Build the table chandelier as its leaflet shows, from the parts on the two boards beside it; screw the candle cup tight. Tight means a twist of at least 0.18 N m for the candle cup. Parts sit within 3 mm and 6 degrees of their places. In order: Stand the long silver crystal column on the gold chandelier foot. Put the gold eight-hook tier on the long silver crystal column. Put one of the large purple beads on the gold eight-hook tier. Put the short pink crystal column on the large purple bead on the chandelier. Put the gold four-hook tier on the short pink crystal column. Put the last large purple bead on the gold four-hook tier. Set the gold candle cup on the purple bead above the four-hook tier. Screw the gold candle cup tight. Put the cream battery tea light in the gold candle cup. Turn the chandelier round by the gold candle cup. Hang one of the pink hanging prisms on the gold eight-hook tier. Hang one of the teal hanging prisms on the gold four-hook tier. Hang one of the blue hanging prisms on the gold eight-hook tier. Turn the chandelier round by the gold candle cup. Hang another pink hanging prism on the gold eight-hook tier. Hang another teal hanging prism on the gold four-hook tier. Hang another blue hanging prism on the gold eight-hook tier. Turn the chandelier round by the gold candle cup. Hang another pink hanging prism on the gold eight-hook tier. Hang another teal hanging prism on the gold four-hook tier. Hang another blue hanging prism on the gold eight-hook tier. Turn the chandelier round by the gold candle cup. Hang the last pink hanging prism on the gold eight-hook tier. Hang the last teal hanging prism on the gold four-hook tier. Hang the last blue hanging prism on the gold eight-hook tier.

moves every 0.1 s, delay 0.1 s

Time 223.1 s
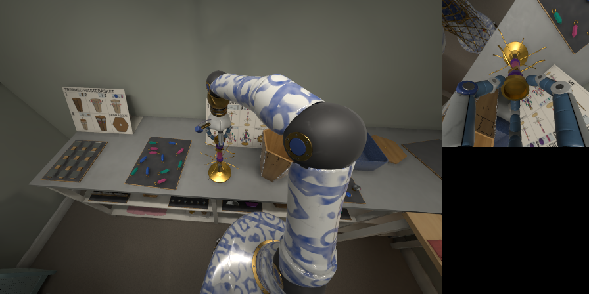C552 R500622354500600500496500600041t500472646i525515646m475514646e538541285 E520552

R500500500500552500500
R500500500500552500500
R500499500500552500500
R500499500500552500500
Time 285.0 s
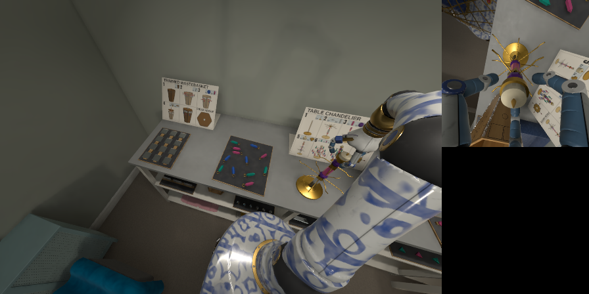C552 R623625332499600499545501589064t500460642i535520642m465520642e570540276 E520552

R500515499t500506494i493496491m507496491
R500509500500501500500t500512491i490494491m510494491
R500505500i490494494m510494494
Ri491495498m509495498
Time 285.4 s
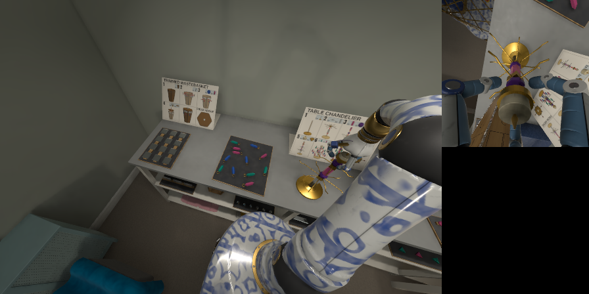C552 R623631332500600499546501589046t500469635i527515634m473515634e571540277 E520552

Rt500503499i491495499m509495499
Rt500503500i489494500m511494500
Rt500505500i490495500m510495500
Rt500508500i495497500m505497500
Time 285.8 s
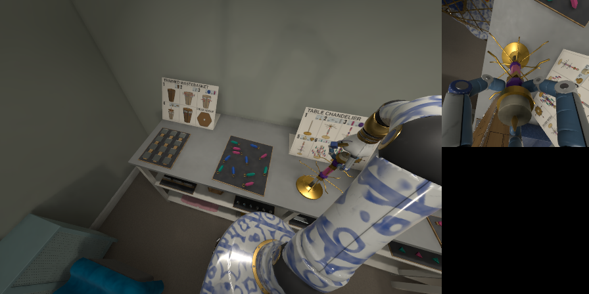C552 R623631332500600500546500589027t500474633i516509633m483509633e571540277 E520552

Rt500512500i499500499m500500499
R500501499t500499499i496498497m505498497
R500498499t500498498i493497495m508496495
R500494500i493496496
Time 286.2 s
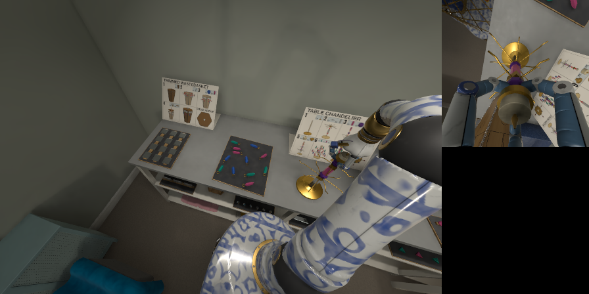C552 R623631332500600500546500589021t500481633i516509634m484509634e571540277 E520552

R500490499
R499487499t500501499i494496496m507497495
R499485499t500505498i491495495m509495495
R499484500t500506497i489495494m511495494
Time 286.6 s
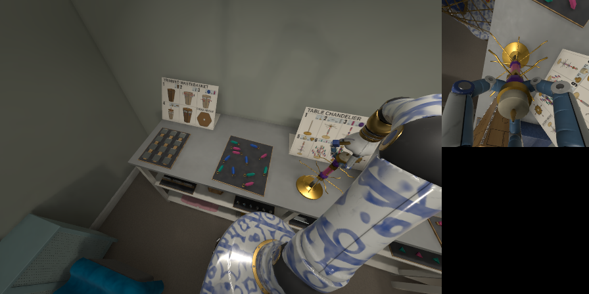C552 R623629332500600499546501589021t500478633i515507634m486507634e570540276 E520552

R500487500501505500500t500507496i489495493m511495493
R500484499501511500500i489494492m511494492
R500485499500520500500
R499489499500530500500
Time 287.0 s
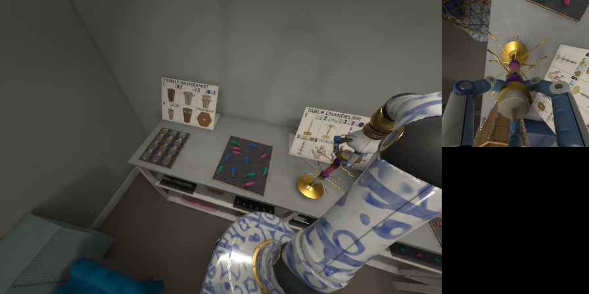C552 R623625332500600500556500583019t500479633i514507635m486507635e569539275 E520552

R499494499500539500500
R500494499500545500500
R499493499500547500500
R499493499500546500500
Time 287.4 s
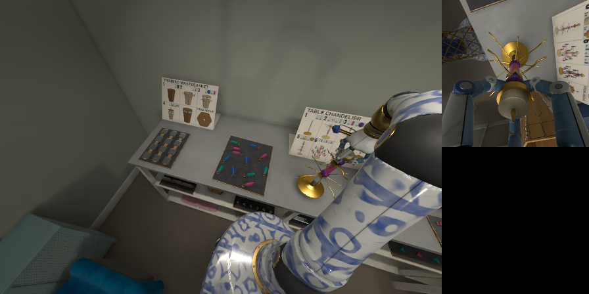C552 R623625332500600500593500536019t500479633i514507635m486507635e568539277 E520552

R499493499500542500500
R499493499500536500500
R499493499500527500500
R499494499500517500500
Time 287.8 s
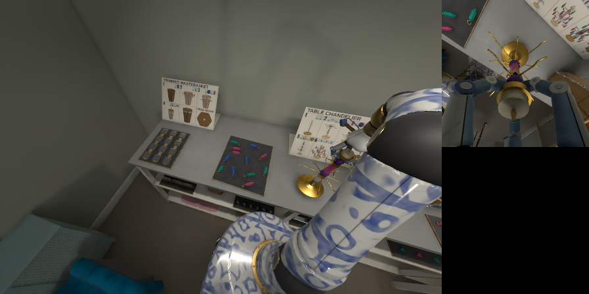C552 R623625332500600500597500477019t500479633i514507635m486507635e566540278 E520552

R499497499500508500500
R499500499
R500502499
R500502498
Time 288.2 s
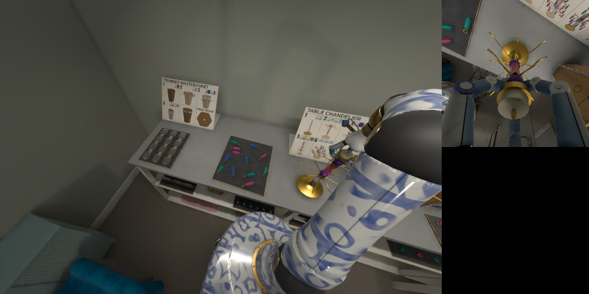C552 R623627332500600500594500466019t500479633i514507635m486507635e566540279 E520552

R499501499
R499506499t500506496i489495492
R499505499t500502500i495498497m505499497
R499504499t500491506i509507505m492507505
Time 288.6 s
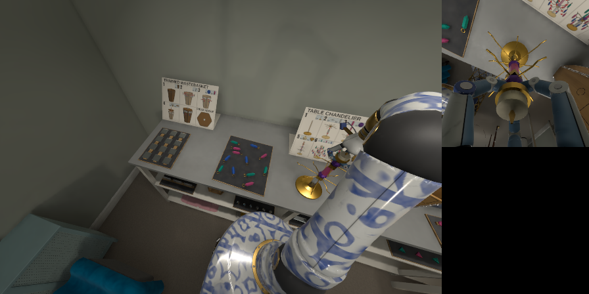C552 R623630332500600500594500467017t500480632i513505633m487505633e567541280 E520552

R499504500t500484509i520514509m480514509
Rt500482507i522515508m478514508
Rm485509504
Rt500494501i507504501
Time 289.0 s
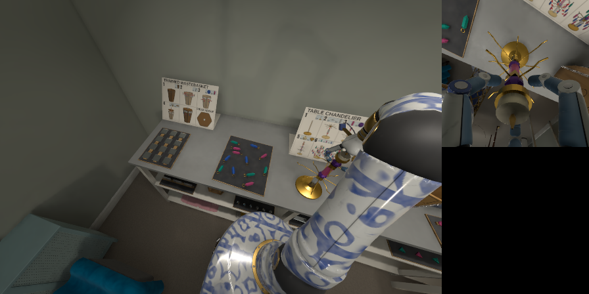C552 R623631332500600500594500467056t500463641i531518641m469518641e567541281 E520552

Rt500497501i502501500
Rt500499500
Rt500500499
R500495500t500501500
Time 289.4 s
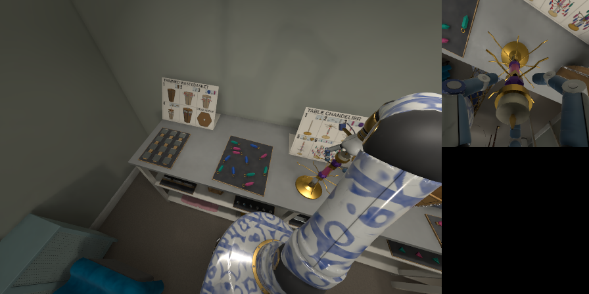C552 R623631332500600500594500467064t500459642i535520642m466520642e567541281 E520552

R500489500
R500479499
R500470499
R499462500500499500500
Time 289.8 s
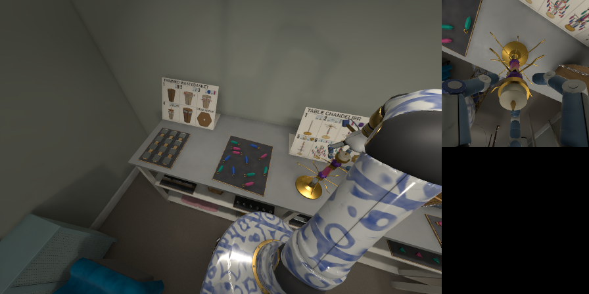C552 R623624332500600500594500467064t500460642i535520642m466520642e566540279 E520552

R495460502500497500500t500501498i498499498m502499498
R479469509500486500500t500503499i496498499m503498499
R460481517500473500500t500501498i498499498m501499498
R450495522499465500500t500503497i500499500m501500500
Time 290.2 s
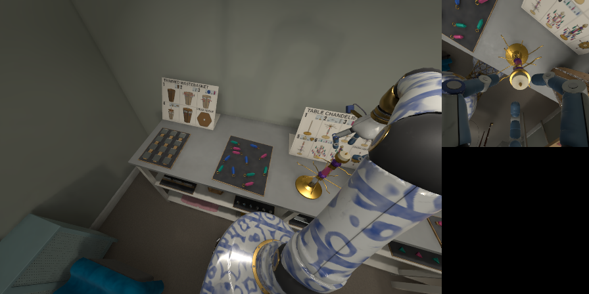C552 R617610335500600501598500481060t500462641i533519640m468519640e563538275 E520552

R450508524499461501500t500502500i497498499m503498499
R459523527500460501500t500499500i500500498m501500498
R468536528500460501500t500502496i497498494m503498494
R475545528500461500500t500503494i498499494
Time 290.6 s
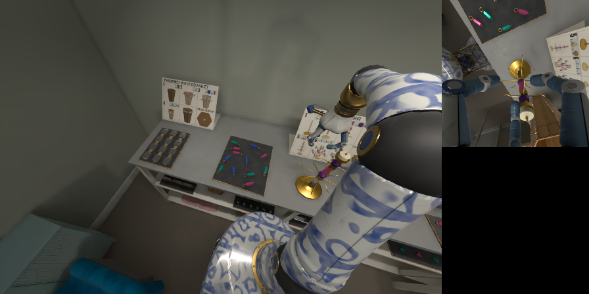C552 R597616345500600500592500539056t500463640i531518639m470518639e559537275 E520552

R480549528501462500500t500504495i497498495m503498495
R482550527501462501500t500502497i496498497m504498497
R482550527501462501500t500502498i496498499
R482550528501463500500t500502499i496498500m503498500
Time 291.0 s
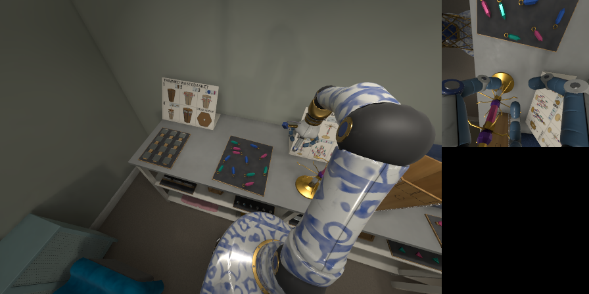C552 R588637357500600499555501584047t500467633i527515633m473515633e561542286 E520552

R482550528501463500500t500503500i497498500m503498500
R482550528501463500500t500503500
R483551528501462500500t500503500i498499500m502499500
R483550528501462500500
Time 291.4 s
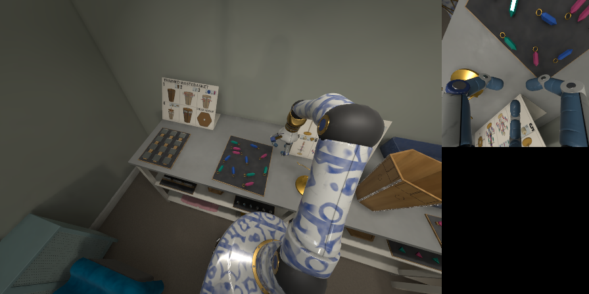C552 R579659370500600499501501600040t500470633i524513633m476513633e564553301 E520552

R483549527501464500500t500502499i499499499m501499499
R486542523502470500500t500504499i496498498m504498498
R489533518502476500500t500501500i499500500m501500500
R493521511501484500500t500502499i497499499m503499499
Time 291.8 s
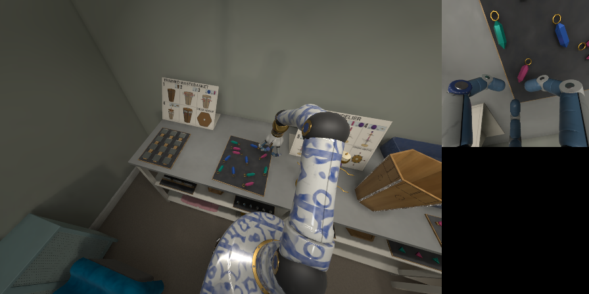C552 R572679380500600499453501588034t500474632i521512632m479512632e566568313 E520552

R497511506501492500500t500501500i501500501m499500501
R499504502501497500500i499499500m501499500
Rt500500501i501500501m499500501
hold
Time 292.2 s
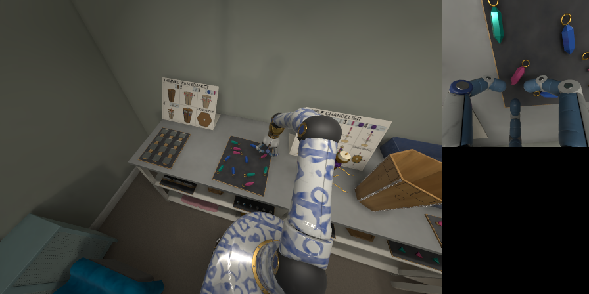C552 R571683383500600500443500582033t500475632i521512632m479512632e567573317 E520552

hold
hold
R499505501
R498511501
R496519501
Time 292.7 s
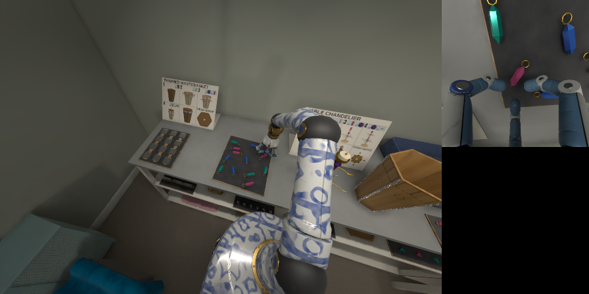C552 R570685383500600500443500582034t500475633i521512633m479512632e567574317 E520552

R495525500
R497523500
R498517500
R499509500
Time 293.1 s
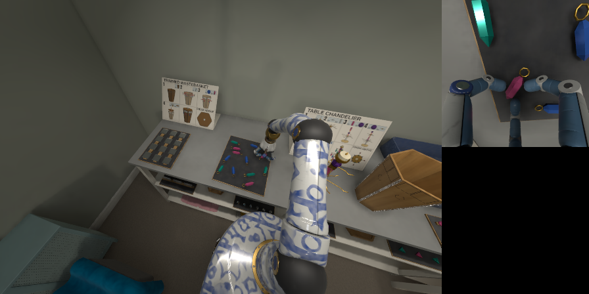C552 R569694383500600500443500582034t500475633i521512633m479512632e566579320 E520552

R500505500
hold
Rt500503500i498499500m502499500
Rt500505500i496498500m504498500
Rt500505500
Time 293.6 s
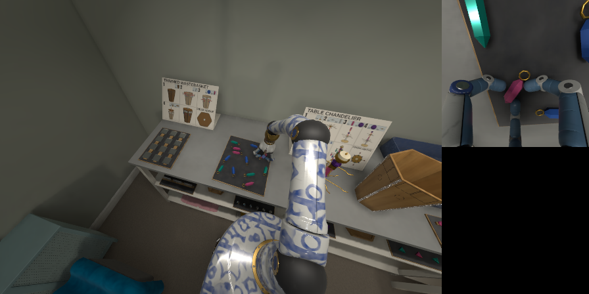C552 R569696383500600500443500582033t500475632i521512632m479512632e566581321 E520552

Rt500504500i496498500m504498500
Rt500498500i498499500m500500501
Rt500500499i498499499m502499499
Rt500502498i497498497m504497497
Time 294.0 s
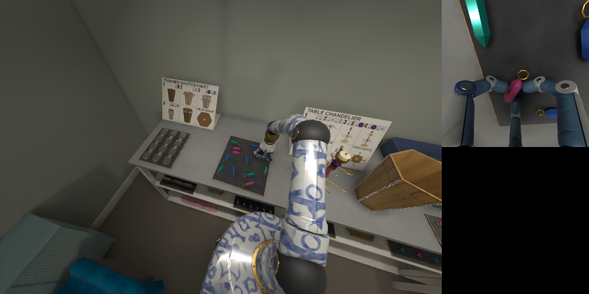C552 R569696383500600500443500582026t500479632i518510632m482511633e566581321 E520552

R500500499i498498498m503498498
R500492500
R500484500t500501500i501500501m500499500
R500480500
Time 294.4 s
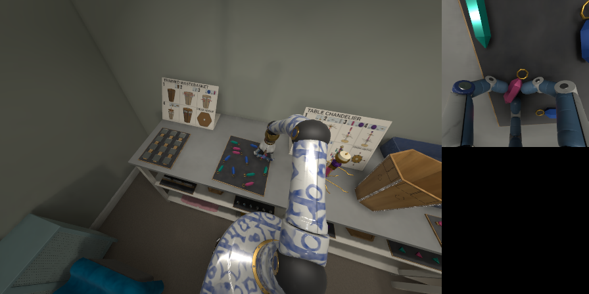C552 R569695383500600500443500582024t500479631i516509631m484510631e566580321 E520552

R500481500m500498500
R500488500
hold
R500499500
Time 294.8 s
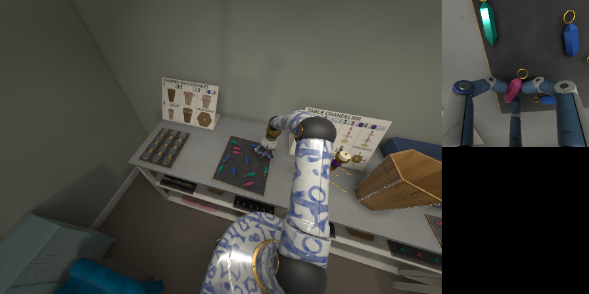C552 R569688383500600500443500582025t500478632i517510632m483510632e566576319 E520552

hold
B500501500
B502509500
B505521500
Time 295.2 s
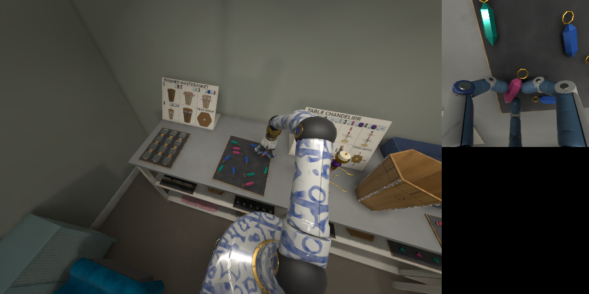C552 R569688383500600500443500582025t500478632i517510632m483510632e566576319 E520552

B507531500
B506531500
B504523500
hold
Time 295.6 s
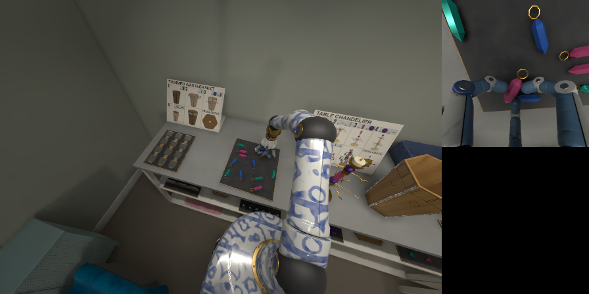C552 R569688383500600500443500582025t500478632i517510632m483510632e568575318 E520552

hold
hold
hold
R502498498497496499500
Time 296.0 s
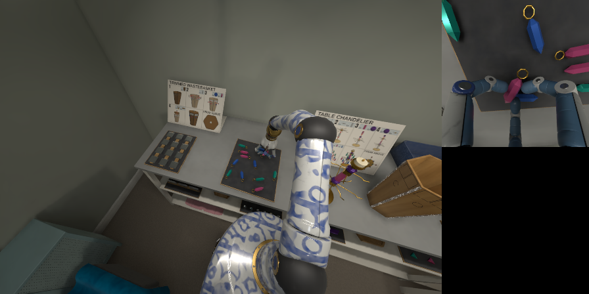C552 R569688383500600500443500582025t500478632i517510632m483510632e566576319 E520552

R507496494494491497500
R511493490489483494500
R515491486484475492500
R519489483480470491500
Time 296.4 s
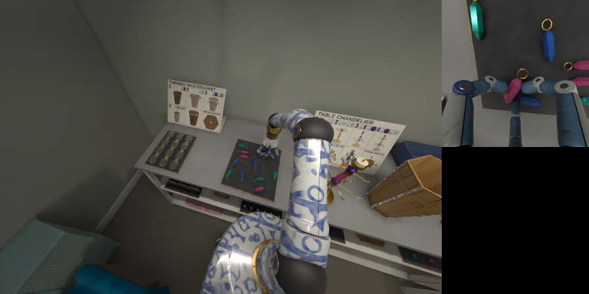C552 R573685380507599489429513569025t500478632i517510632m483510632e565577319 E520552

R521488480478467490500
R522487479476466491500
R522487479474467492500
R523487479471468494500
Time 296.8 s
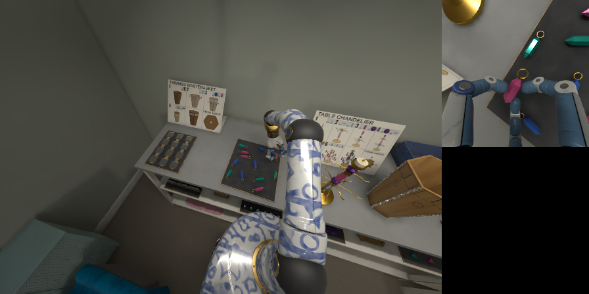C552 R583680370531589467410538519025t500478632i517510632m483510632e562581322 E520552

R522488478469471496500
R522489478467473498500
R523489478465474498500
R523489478465476499500
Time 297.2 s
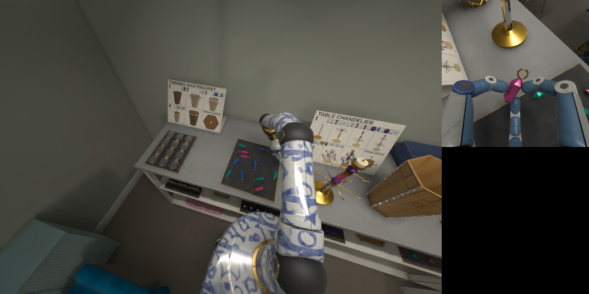C552 R593674361553567448415537462025t500478632i517510632m483510632e559586325 E520552

R522491478466478499500
R522496478469482500500
R521500480475487500500
R515502486484492500500
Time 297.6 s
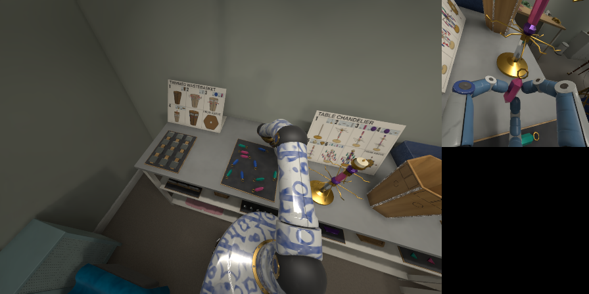C552 R603671351570541441433510427025t500478632i517510632m483510632e558591327 E520552

R508502492492496500500
R503501497
hold
hold
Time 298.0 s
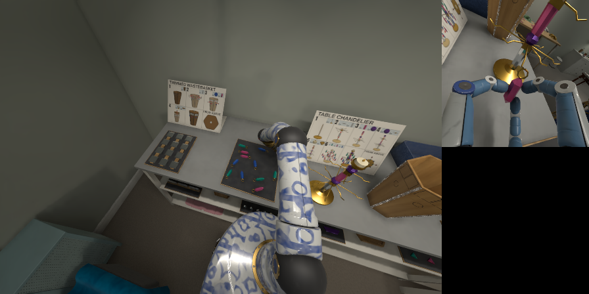C552 R607671348573534441437502423025t500478632i517510632m483510632e558593327 E520552

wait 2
R502500498499501498500
R505501496498502496500
R508503494497503494500
R510505491496504491500
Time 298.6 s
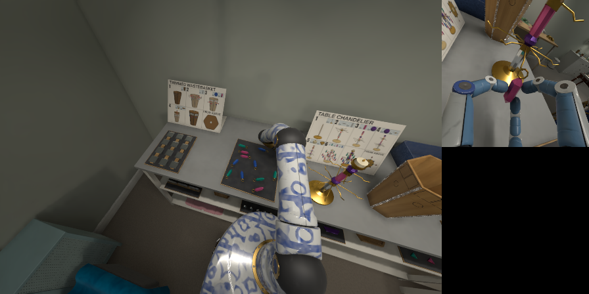C552 R608671347573530439435503424025t500478632i517510632m483510632e558595328 E520552

R511505491494503490500
R510505491492501490500
R509505492492500490500
R509506492492500491500
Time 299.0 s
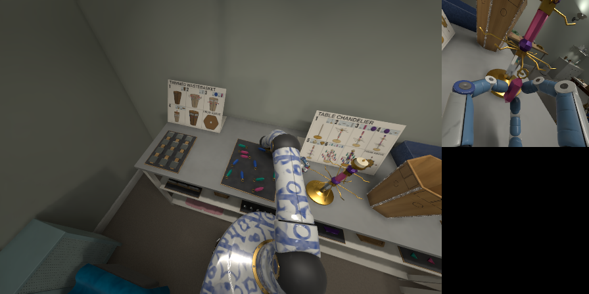C552 R613673343574513434433505426025t500478632i517510632m483510632e558604329 E520552

R507506493493500493500
R505506495495499495500e494517502
R503505497498499497500e493510501
R501503499e495507502
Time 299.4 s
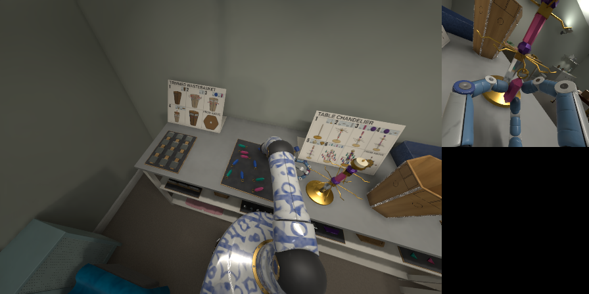C552 R615676341575500434434505425025t500478632i517510632m483510632e557614330 E520552

hold
Rt500503499i500499500
hold
hold
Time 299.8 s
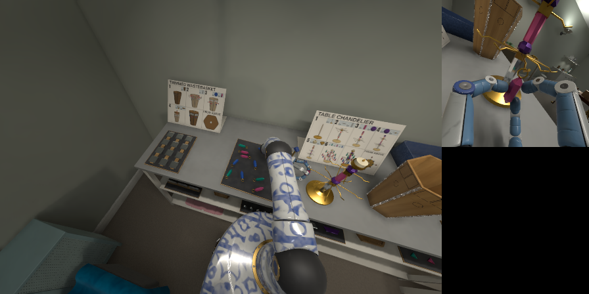C552 R616676341575500434434506425024t500479632i517510632m483510632e556615331 E520552

hold
Rt500501500m501499500
Rt500499500i500500499m500499500
Ri501501500m499500500
Rt500498500i502501500m498501500
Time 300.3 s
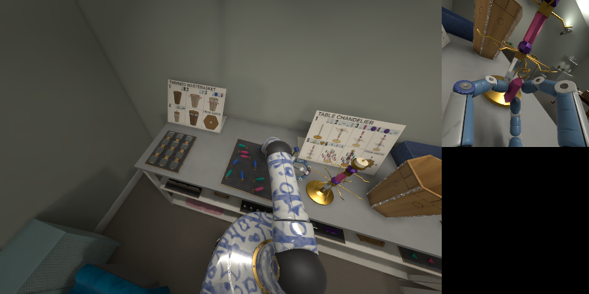C552 R616676341575500434434506425025t500478632i517510632m483510632e556615330 E520552

Rt500498500i503501501m497501500
Rt500497500i503502501m497502500
Rt500493500i507504500m493504500
Ri506504500
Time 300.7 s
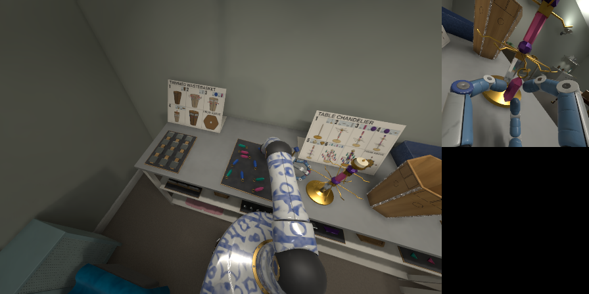C552 R616676341575500434434506425031t500475632i520511632m480511632e556615330 E520552

Ri505503500
hold
R499500500
R496500503
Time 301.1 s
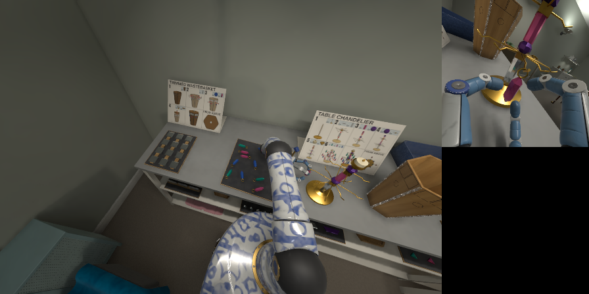C552 R616676341575500434434506425043t500470632i525515632m474514632e556615330 E520552

R491499508
R480494516502501500500
R467491521506502500500m501500500e478502501
R453494516518505502500t500499500i498499499m502499499e475484500
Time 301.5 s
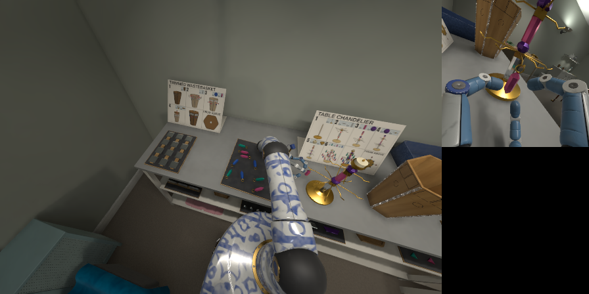C552 R609674346574502433433507426044t500470632i526515632m474515632e553616331 E520552

R443500508531508504500t500500501e479463499
R440502503537510505500t500502500i499499500m501500500e482448494
R438504502538511506500t500501500i499499500m502499500
R438504502538512506500t500503500i499500501m501500501
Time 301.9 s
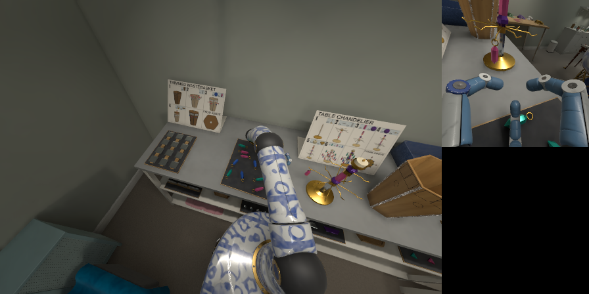C552 R584675349566536434425533443041t500470633i524514632m476514632e543602330 E520552

R438504502537514507500t500503499i498499500m502499500
R438503502535517509500t500503500i499500501m500500501
R439504501533520511500t500502499i498499499m502499499
R439504501531522513500t500501500i500500501m500499500
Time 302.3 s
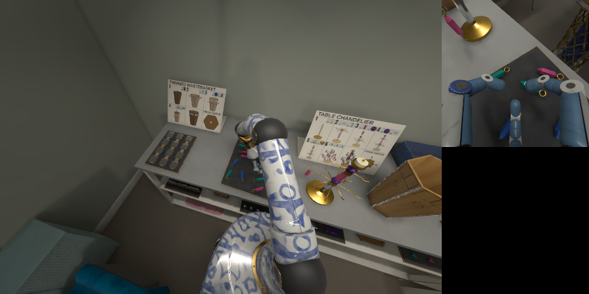C552 R557679350548574452413545483037t500473632i523513632m477513632e537580322 E520552

R439504501529524515500i498498499m502498499
R440505501528525516500i500500501m500500501
R442505501526525515500t500501499i498499499m502499499
R450504501523521514500t500501501i500500501m500501501
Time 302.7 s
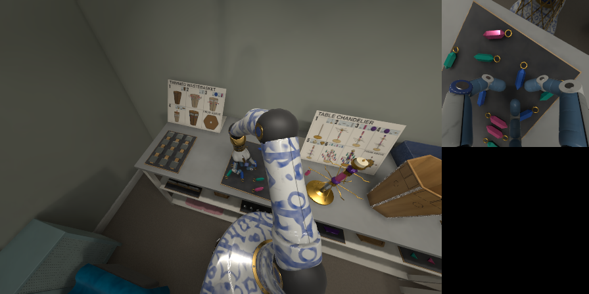C552 R529682351518596478408524530035t500474632i522513632m478512632e535564312 E520552

R460503500519517512500
R474501500512511508500t500500501
R487501500506506504500
R495501500
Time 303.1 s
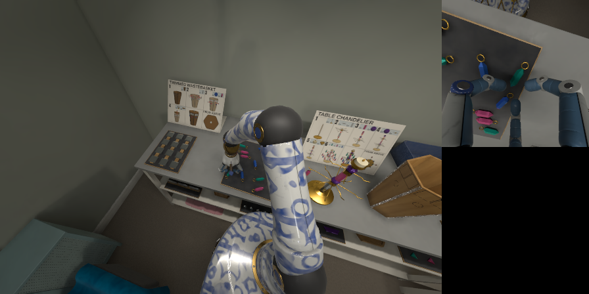C552 R514683352502600499415502552034t500475633i522513633m478513633e532557306 E520552

R499500500501501501500
hold
hold
hold
R500505500
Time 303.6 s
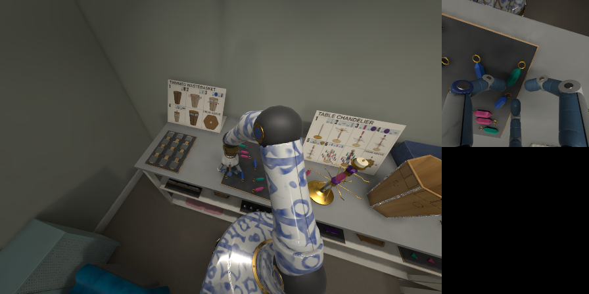C552 R513683352501600500416500554035t500475633i522513633m478513633e532557305 E520552

R500512500
R500520501
R500525502500500501500
R501523501
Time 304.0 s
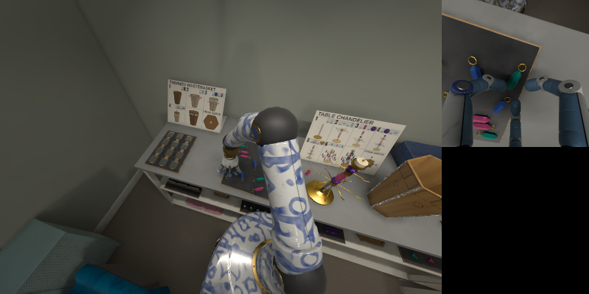C552 R513688352501600500416501554035t500475633i522513633m478513633e531560308 E520552

R501517500
R500510499
R499505500
hold
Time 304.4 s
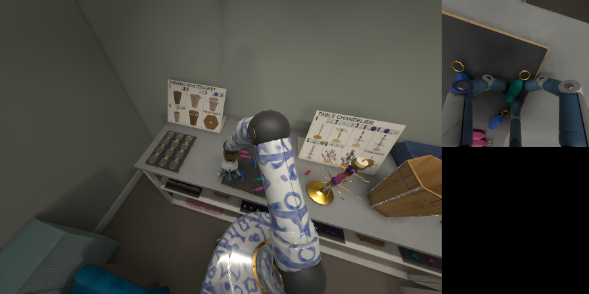C552 R513696352500600500416500554034t500475633i522512633m478513633e531565312 E520552

Ri500501500
Rt500505500i495498500m504498500
hold
hold
Rt500503500i496498500m504498500
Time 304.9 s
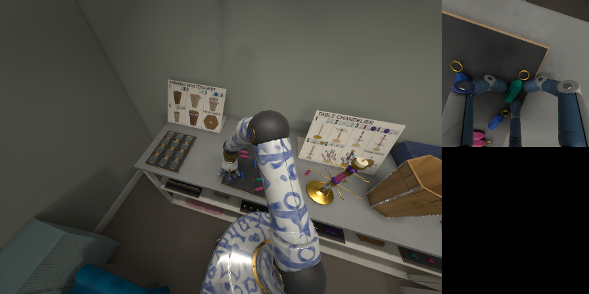C552 R513696353500600500416500554028t500478632i519511632m480511632e530565312 E520552

Rt500499500i499500500m501500500
Rt500501499i497498498m503498498
Ri497498498m503497498
R501499499t500502499
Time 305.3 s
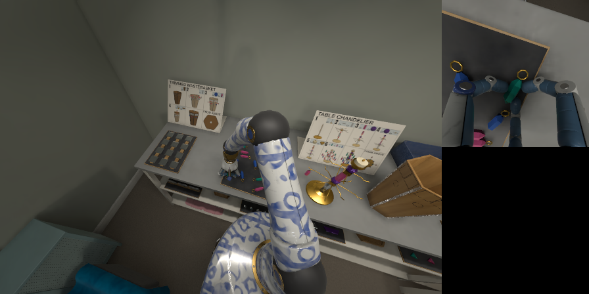C552 R513696353500600500416500554025t500479632i517510632m482511632e530565312 E520552

R501494499i499499500
R503485500499498499500t500501500i501500501m500499500
R509474500498496498500e504485489
R521470499494491496500e510485490
